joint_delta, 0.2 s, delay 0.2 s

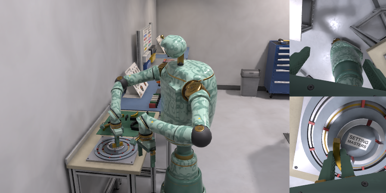R joints 82 18 -108 90 101 -81 92, 431 -63 927, 0 0 -100, 12 -99 0, 12. L joints 56 69 -65 129 108 -109 108, 337 297 1023, 0 0 -100, 27 -96 0, 110. Torso joints 436. Base. Camera 634 1437 1804, -24 -91 -35, -96 26 -3

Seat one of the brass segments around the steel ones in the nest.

R475432500413496517584488 L500500500500500501499500
